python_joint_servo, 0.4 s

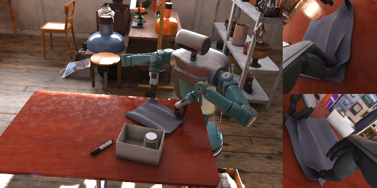R joints 109 38 -65 136 64 -85 57, 507 -53 814, 8 6 -99, 79 61 10, 38, tips 15 21 125, 21 73 125, 5 73 126. L joints 96 58 -57 137 77 -83 33, 490 170 763, -8 8 -99, -74 66 12, 0, tips 15 -38 126, 21 -53 126, 4 -52 126. Torso joints 33. Camera 1559 921 1684, -59 -61 -52, -74 67 5
right.servo_j([1.898, 0.660, -1.143, 2.368, 1.117, -1.482, 0.986])
right.gripper.move(0.038)
right.move_thumb(0.015, 0.021, 0.125)
right.move_index(0.021, 0.073, 0.125)
right.move_middle(0.005, 0.073, 0.126)
left.servo_j([1.676, 1.015, -0.996, 2.386, 1.352, -1.450, 0.568])
left.gripper.move(0.000)
left.move_thumb(0.015, -0.038, 0.126)
left.move_index(0.021, -0.053, 0.126)
left.move_middle(0.004, -0.052, 0.126)
torso.move(0.033)

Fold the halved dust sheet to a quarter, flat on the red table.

right.servo_j([1.775, 0.886, -1.053, 2.380, 1.281, -1.135, 0.528])
right.move_thumb(0.015, 0.020, 0.125)
left.servo_j([1.671, 1.017, -0.999, 2.388, 1.353, -1.450, 0.568])
left.move_thumb(0.017, -0.058, 0.119)
left.move_index(0.020, -0.039, 0.121)
left.move_middle(0.005, -0.046, 0.123)
